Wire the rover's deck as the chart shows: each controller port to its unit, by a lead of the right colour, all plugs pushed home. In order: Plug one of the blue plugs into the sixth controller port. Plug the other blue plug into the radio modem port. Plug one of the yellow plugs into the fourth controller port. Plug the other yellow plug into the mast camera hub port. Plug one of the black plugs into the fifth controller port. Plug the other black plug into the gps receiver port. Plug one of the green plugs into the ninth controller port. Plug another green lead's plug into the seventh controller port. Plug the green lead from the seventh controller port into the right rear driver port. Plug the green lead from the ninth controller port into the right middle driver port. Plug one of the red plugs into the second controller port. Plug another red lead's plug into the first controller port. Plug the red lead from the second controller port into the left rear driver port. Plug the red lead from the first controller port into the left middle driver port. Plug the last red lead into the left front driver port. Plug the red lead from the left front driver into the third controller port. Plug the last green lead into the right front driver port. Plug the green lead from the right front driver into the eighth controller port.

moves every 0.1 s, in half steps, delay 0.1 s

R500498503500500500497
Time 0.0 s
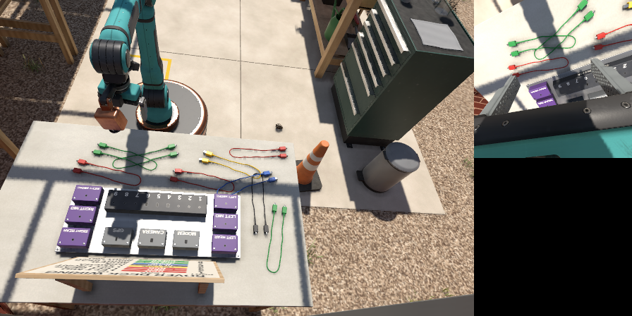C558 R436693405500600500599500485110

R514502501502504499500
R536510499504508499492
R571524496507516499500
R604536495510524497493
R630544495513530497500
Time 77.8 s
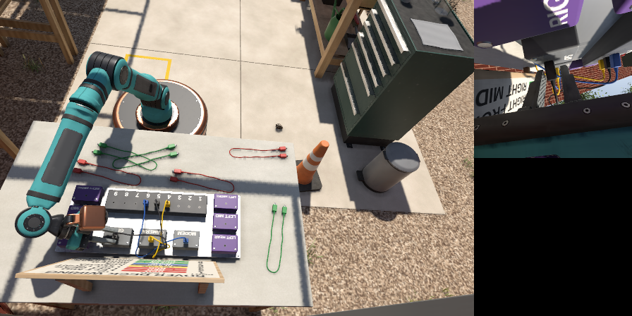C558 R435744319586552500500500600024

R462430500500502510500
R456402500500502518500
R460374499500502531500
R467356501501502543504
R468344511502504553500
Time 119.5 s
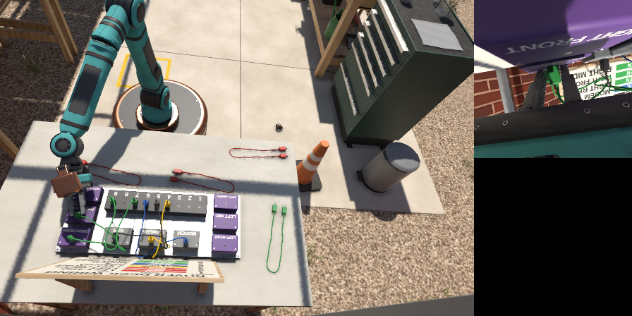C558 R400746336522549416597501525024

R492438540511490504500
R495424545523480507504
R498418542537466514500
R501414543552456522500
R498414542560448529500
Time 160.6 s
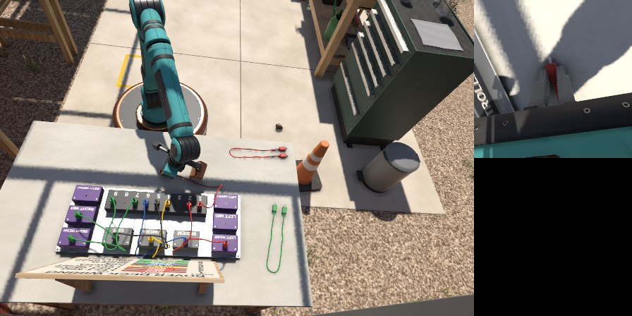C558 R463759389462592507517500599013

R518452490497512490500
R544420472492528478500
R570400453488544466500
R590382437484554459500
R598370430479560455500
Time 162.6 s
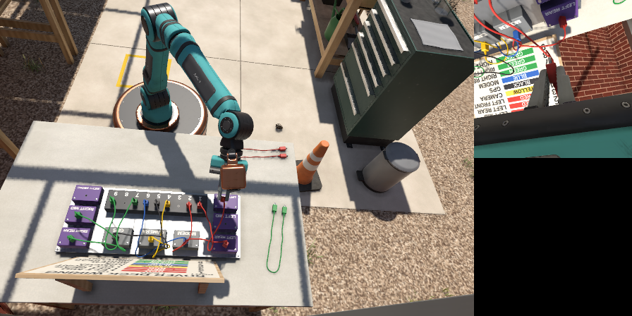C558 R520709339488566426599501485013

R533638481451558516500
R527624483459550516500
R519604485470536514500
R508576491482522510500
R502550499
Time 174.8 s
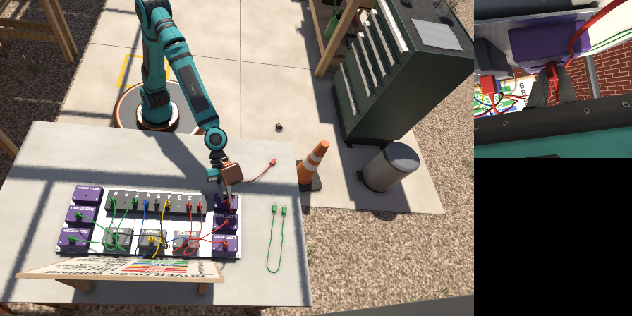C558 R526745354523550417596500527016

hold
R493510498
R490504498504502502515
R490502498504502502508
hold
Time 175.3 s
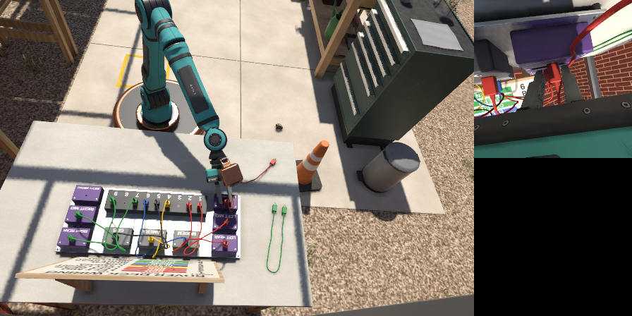C558 R525746354523551417596500526031

hold
R497490505
R492476519
R489458534501502502500
R484440544508506504500
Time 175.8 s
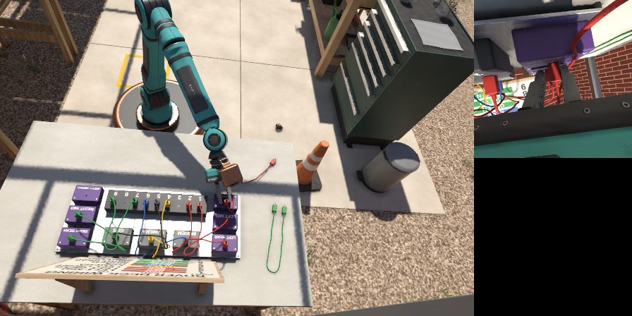C558 R525745354522552417597500526024

R484432547517512505500
R488430546531518506504
R502430553549528506500
R525440565565536507500
R554460579576540505500
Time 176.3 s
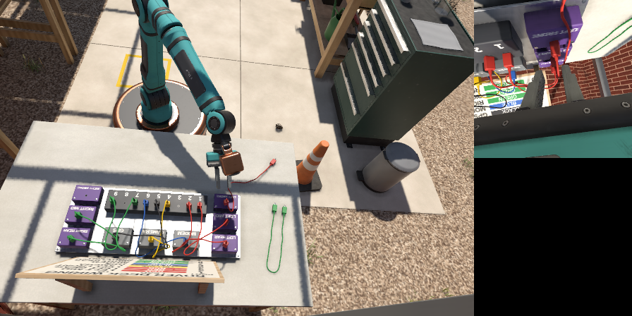C558 R522731364510567427599500514028

R582486591581542501500
R601508598583544497500
R613524601582544493500
R622528602580544487500
R626528601579544482504
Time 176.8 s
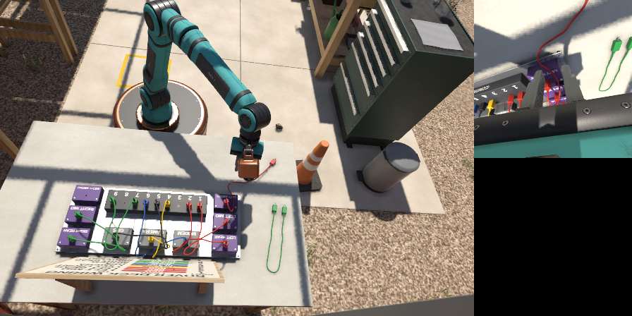C558 R540730382496596473599500484028

R629526599578546475500
R625532594577546471500
R617544590574546468500
R600558578567542466500
R573568562551532471500
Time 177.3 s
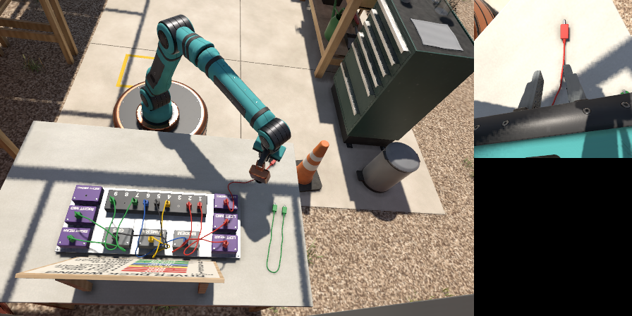C558 R564736400510597521590500456032

R546564540535524479503
R520544522518514488500
hold
R500506503503502497495
hold
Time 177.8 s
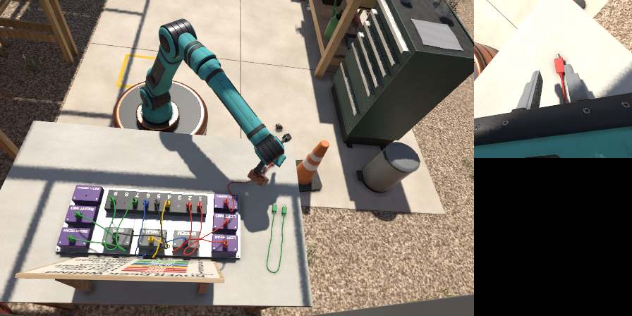C558 R574748409529587541582500442035

hold
hold
hold
R511518507498504501500
R520540509497508500500
R523560509499510498500
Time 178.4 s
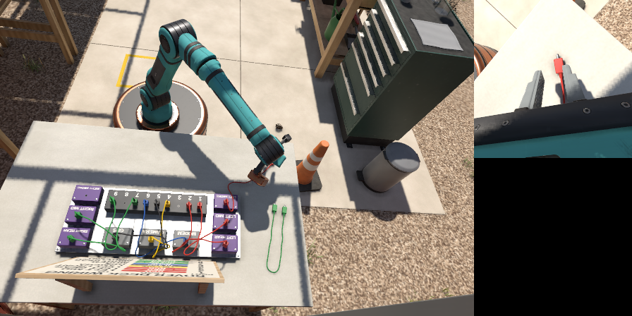C558 R574749409529586541581501442030

R516560507
R505542503500504500500
hold
R500504503
R500496503500500500470
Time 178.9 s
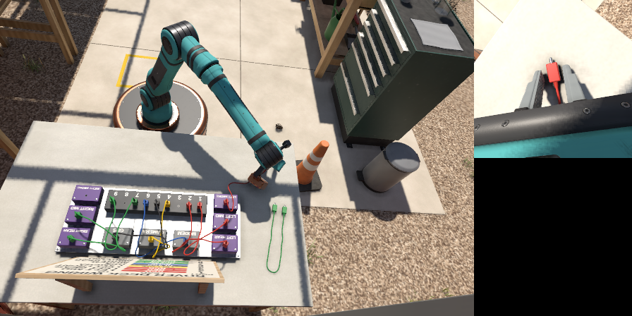C558 R577759410531586540579500439030

hold
R498496501
hold
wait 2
R490476498496498501500
R478454489491496505500
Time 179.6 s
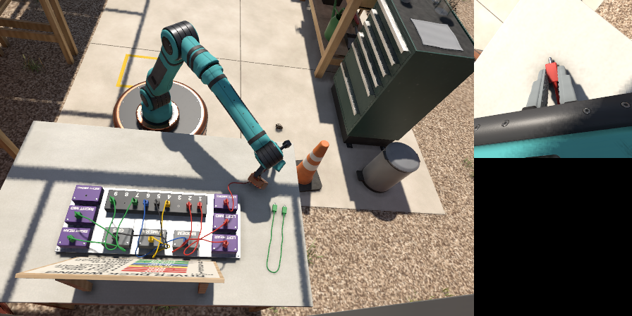C558 R577759410530586540579501439016

R449432469483492511500
R421422451474488519500
R399412433468484524500
R388404426465482526500
R386402420462480526500
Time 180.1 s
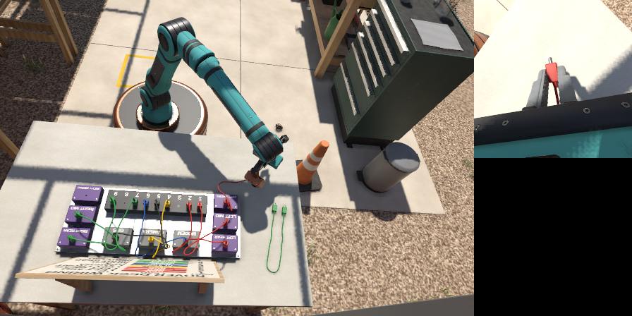C558 R567747403521593530582500443016

R386406417461480524500
R388412416459480523500
R387410419459480523500
R383402417456482523500
R382394415456482523500
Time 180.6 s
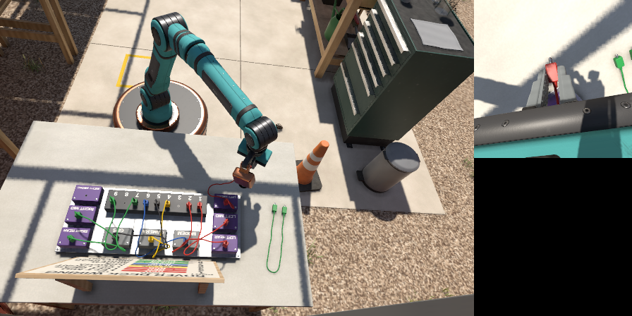C558 R544728385503600505589499455016

R382390413457482520500
R384390411455480518500
R388394413454480517500
R389404415450478518500
R380432420444478517500
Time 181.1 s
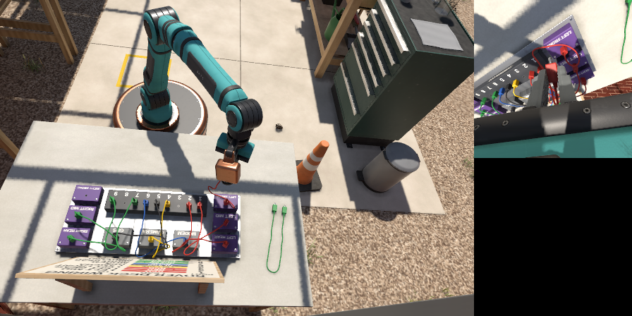C558 R523709369492597478594500466016

R371472427439474516500
R378530445439474514500
R393578463440476512500
R411614480446478510500
R426628491449480508500
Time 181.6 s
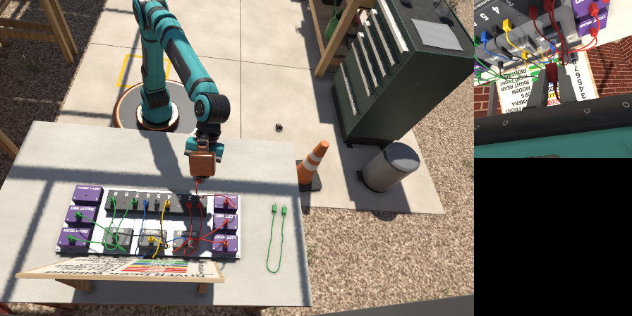C558 R497704352490578438599500484016

R435626496457482504500
R446618500461482503500
R457608501468484502500
R471596503477488501500
R484576503486492499500
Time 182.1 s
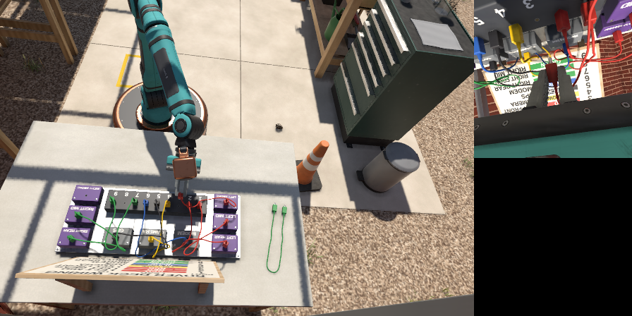C558 R484729350497554416600501497016

R493552501
R498530501
R498514501
hold
hold
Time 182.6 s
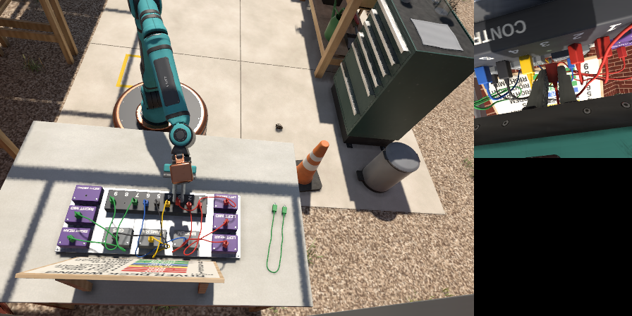C558 R482741350500549413600500500016

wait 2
R498500501
R500504500
R500508500
R500510500
R500508500
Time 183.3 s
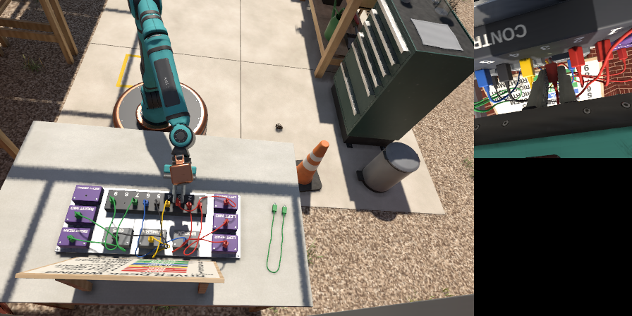C558 R482742350500549413600500500016

R500508503
R500508503
R500512503
R500512503
R500514503
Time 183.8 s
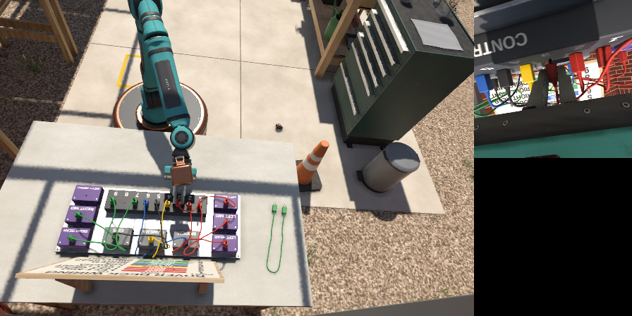C558 R482744350500549413600500500016

R500516503
R498520504
hold
hold
hold
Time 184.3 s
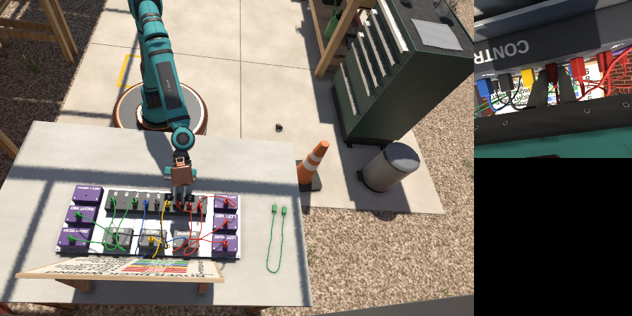C558 R482745350500548412600500500016

R497506503
R497500503503500500515
R497500503503500500508
hold
hold
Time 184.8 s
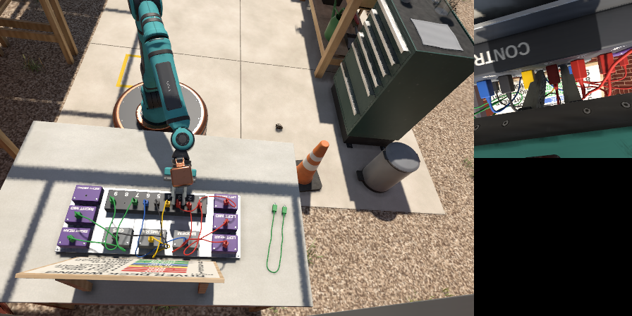C558 R482746350500548413600500500024

R498492504
R499480514
R499462527
R500438541506502501500
R501418548513504500500
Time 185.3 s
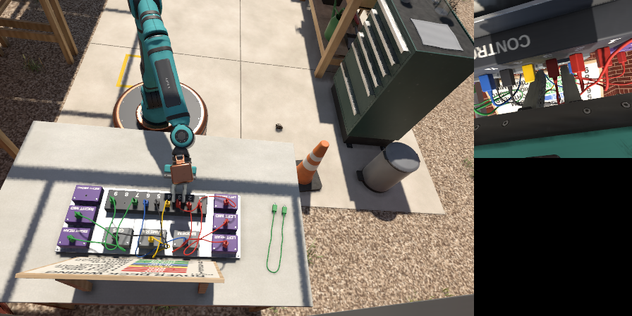C558 R482743352500549413600500500024

R501408546521506501500
R500406538527506499500
R508408529534506498504
R546412522546508496500
R589422515556510496500
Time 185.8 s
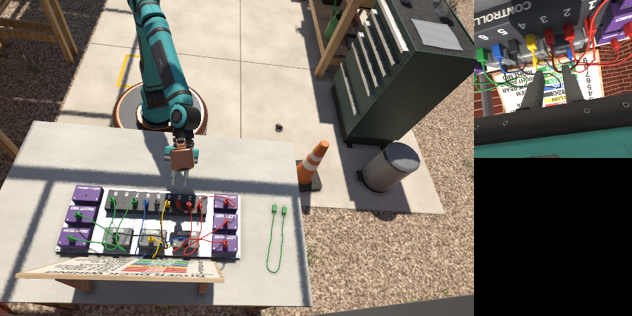C558 R482726359497560420600500496028

R629446503560510495500
R646472495557510495500
R655490487555510494500
R656498486552510494500
R656502486551510492500
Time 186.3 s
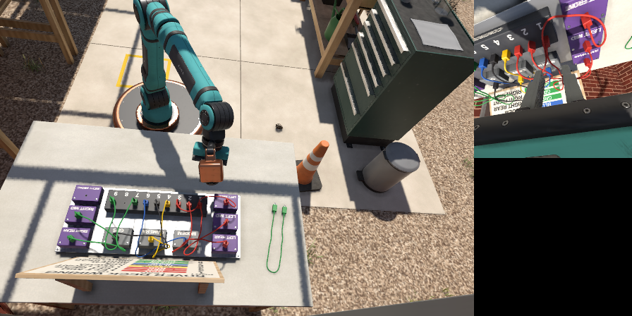C558 R509716360494588453599500489028

R655504487551510492500
R654504486549510491500
R653506481549510491500
R648516482548510489500
R644530483548512489504
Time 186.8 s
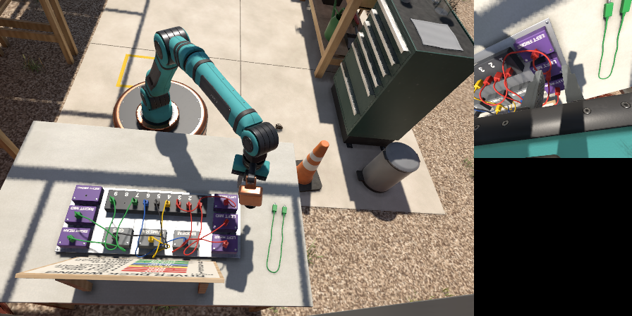C558 R538716357497599484599500483028

R626560487550512488500
R610588490551512490500
R596614491551512487500
R586622492550510488500
R569614496540510488500
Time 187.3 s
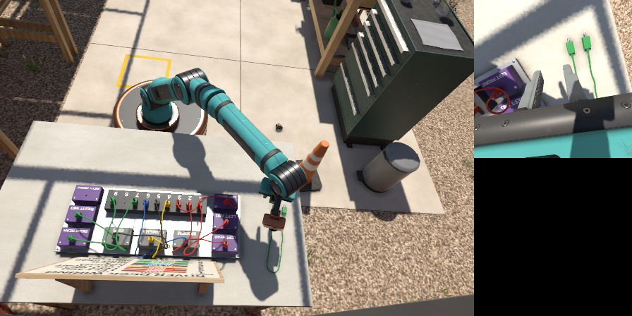C558 R566731354505597522597500475032

R548598499529508492503
R528564503
R511532504506502498495
hold
R498502501500500500500
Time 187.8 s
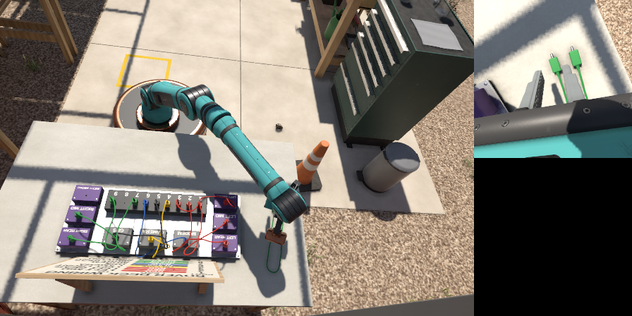C558 R575747354511592537596500472030

hold
hold
hold
hold
R503520510504490499500
R508542516509480498500
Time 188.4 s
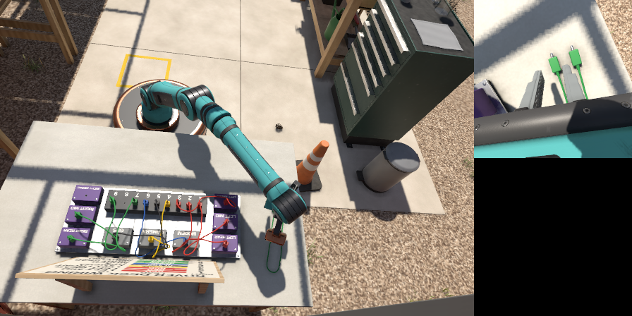C558 R575748354511592537596500472030

R510562515510478497500
R508560509509484498500
R501540504504492499500
hold
hold
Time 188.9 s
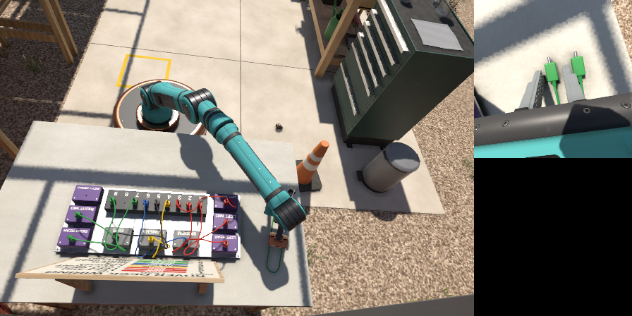C558 R576759356507590543599501483030

R498498501499500498470
hold
hold
hold
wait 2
R491472515498498501500
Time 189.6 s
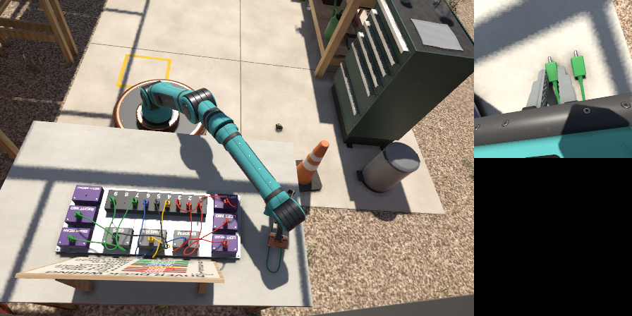C558 R576759356507590543599500483016

R482448528494498502500
R461416557488494502500
R444400580481492502500
R427392598478490502500
R420390604477490503500
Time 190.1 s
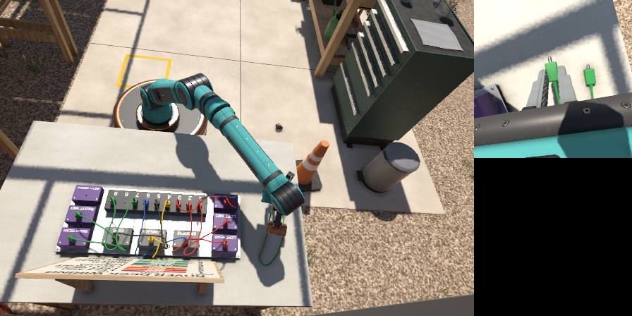C558 R571749363506592539599500486016

R415390605475490505500
R414388604475490505500
R413384605474490503500
R413384605476488502500
R414384606476488502500
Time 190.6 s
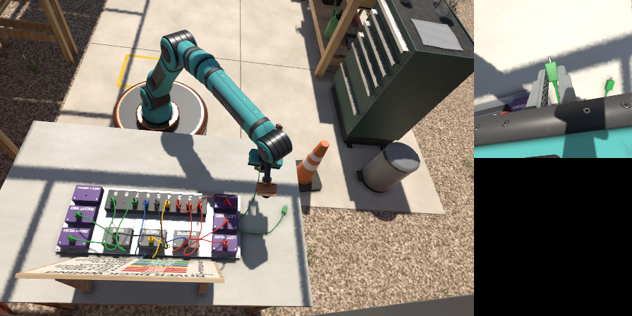C558 R554727383501597523600500492016

R417384607476488502500
R412386608476490502500
R404390607474490500500
R383402598474490500500
R365418587472488500500
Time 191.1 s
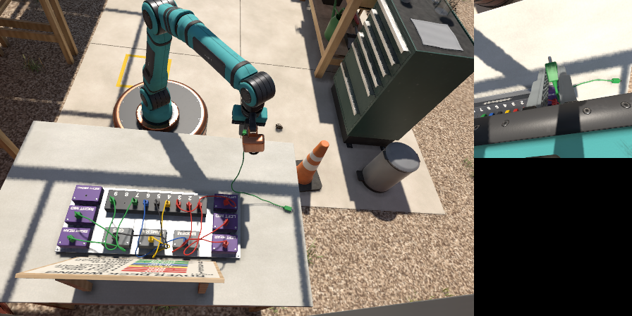C558 R534702407500600504600500501016

R346440571472488500500
R337458560473488499500
R332472547474488500500
R330478538474488500500
R328486529474490500500
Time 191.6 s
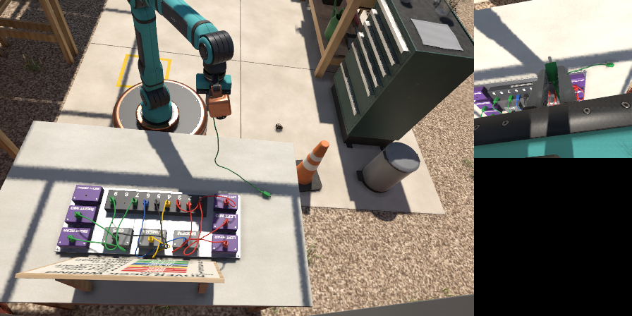C558 R506692419501599487600500509016

R324494522475490497500
R320502520475490497500
R320504523475490497500
R325504526476490499500
R334502527477492498500
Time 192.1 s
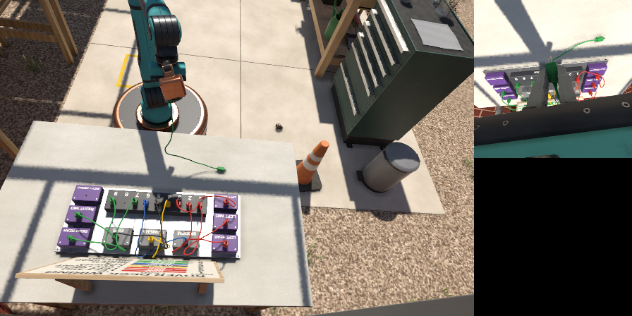C558 R466691424506595468598499517016

R345500525479492499500
R357498521480492498500
R366496519482492500500
R371496515483494498500
R374498513483494498500
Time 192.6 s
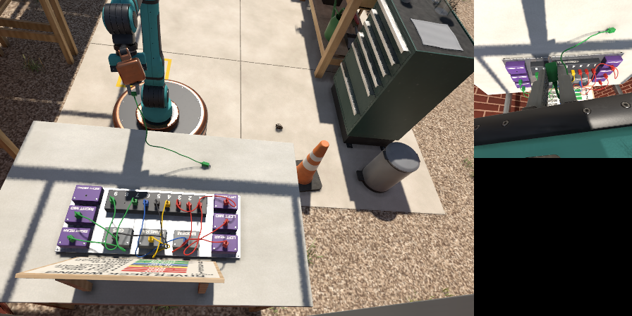C558 R435692428511589456597500524016

R376498513482494497500
R375500501482494497500
R376504487479492496500
R378510465478490495500
R394520424474488493500
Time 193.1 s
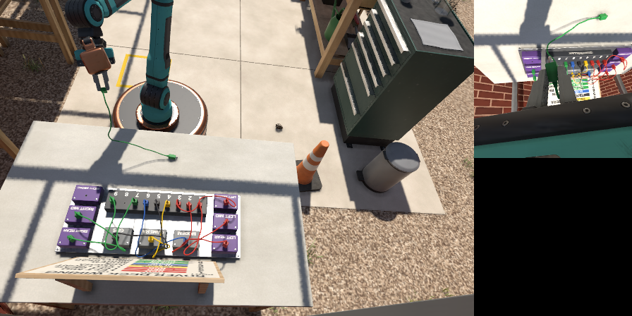C558 R410692428516582445596500529016

R417530382471488490500
R449540346471488490500
R475546327471488490500
R494546319472490491500
R506546317474490490500
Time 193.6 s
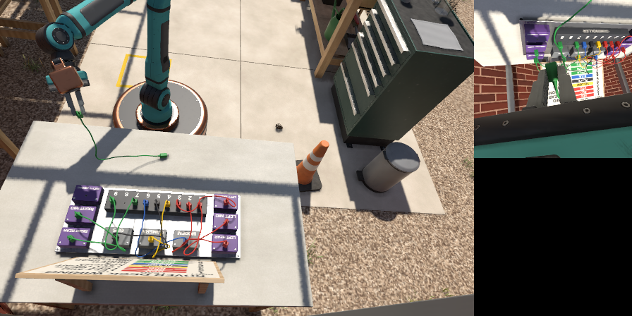C558 R397699402527569433593500538016

R511540321476490489500
R515542328476490489500
R515564344474488487500
R514596365474488487500
R512628400474488487500
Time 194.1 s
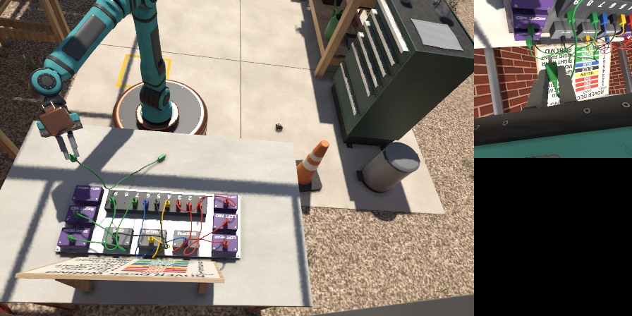C558 R399710367537555425589501545016

R508644434478490489500
R505630468484494493500
R501604489
R502568499
R501542502
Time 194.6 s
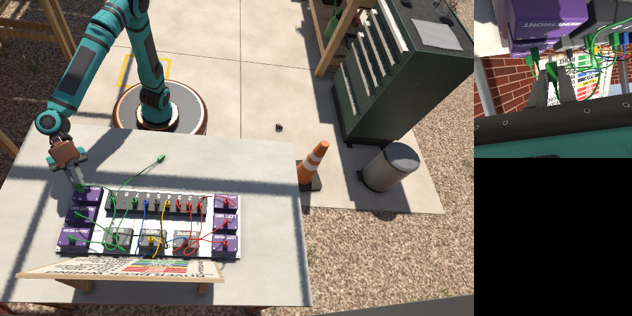C558 R400736355544543421587501549016

hold
hold
R501500502
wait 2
R501498502
hold
R503498500
R504498502
hold
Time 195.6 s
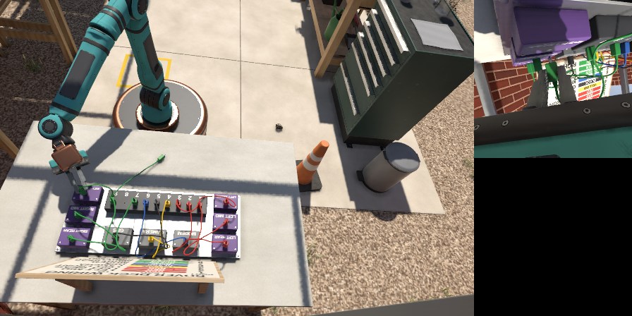C558 R400740355544543421587501549016

hold
R501498502
hold
hold
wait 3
R501500502
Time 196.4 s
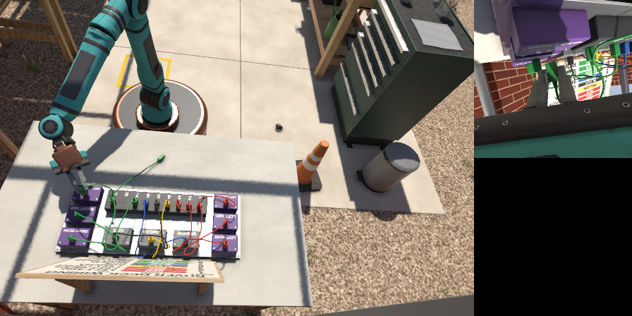C558 R401740355544543421587501549016

R503504500
R506506501
R506508501
R504508502
R503510503
R501510502
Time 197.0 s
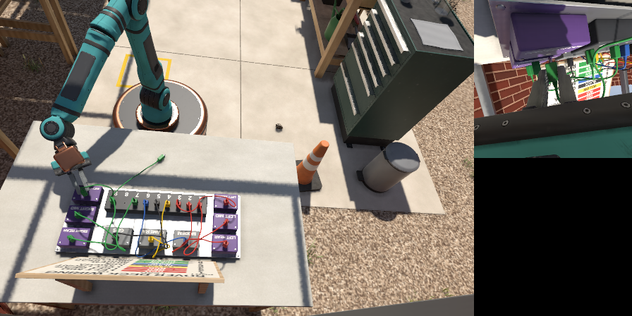C558 R401742355544543421587501549016

R501510502
R502512499
R503514500
R507516499
R507516499
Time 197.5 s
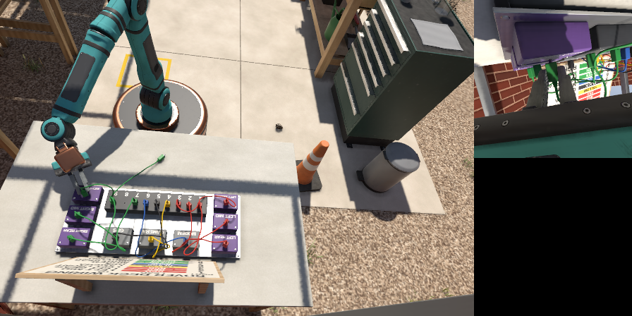C558 R401744355544543421587501549016

R507516499
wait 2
R507510499
hold
R506504501
R504500499503498500515
R504500499503498500508
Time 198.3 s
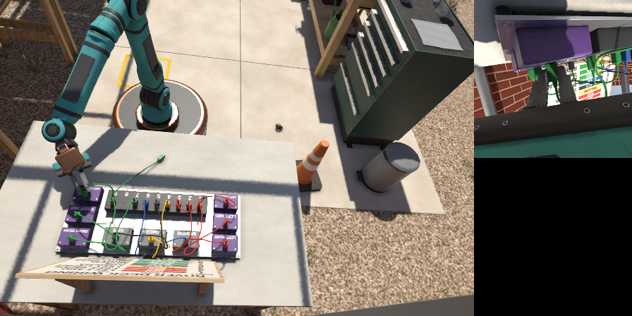C558 R401745355544542421587501549016

hold
R504500499502500499500
hold
hold
R499492506
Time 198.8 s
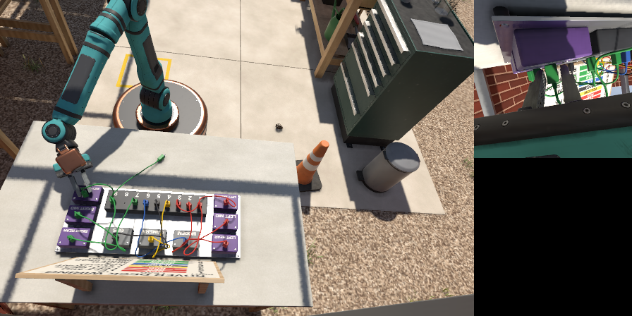C558 R401746355544543421587500549024

R492478519
R484462534501500502500
R473436546509508505500
R468420549522518511504
R474416544534528516500
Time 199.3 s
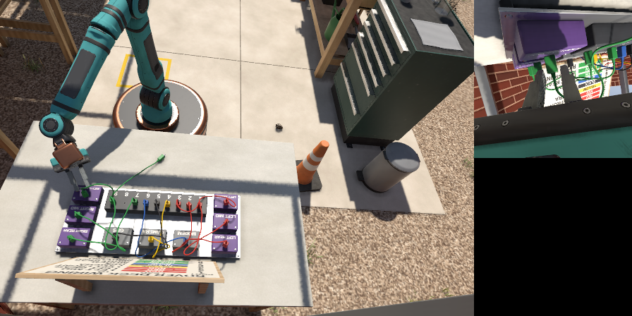C558 R399741359543544422587500549024

R486422540542534517500
R509440539547538516500
R533462543548540515500
R557482551550542514500
R574498556553544511503
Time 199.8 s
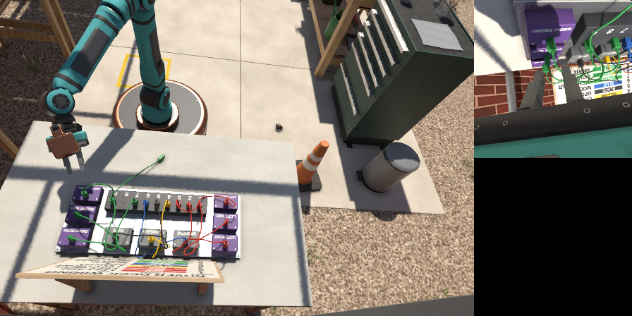C558 R397728367523567429595499531028

R586510561556546509500
R601518567562550504496
R619522576567552500497
R633522578572554493500
R643524577572556488500
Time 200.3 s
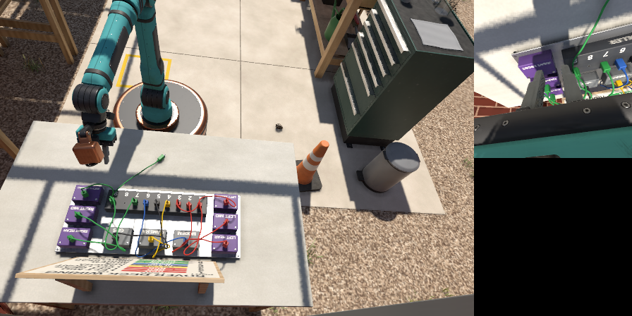C558 R416729380499592461600499495028

R645526573573556482500
R645532570572556475500
R638544571570554469505
R624556567565552463500
R592566556553544467497
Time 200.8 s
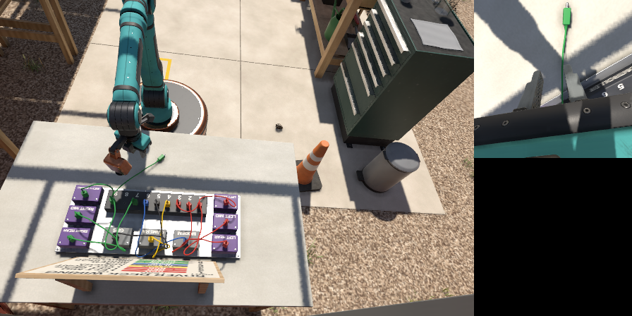C558 R445735395504599510590500456033

R561568540537532473500
R530550524520518484500
R512528511
hold
hold
